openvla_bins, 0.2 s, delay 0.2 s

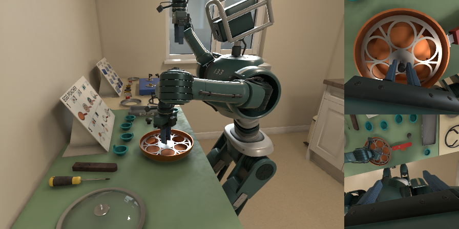R 31 -341 964, 0 92 38, -14 -38 91, 110. L -28 109 928, 0 92 39, 57 -32 76, 24. Base. Camera 514, 0 -92 -38

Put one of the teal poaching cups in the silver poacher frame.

128 128 128 128 128 128 255 128 120 124 128 128 128 75 128 128 128
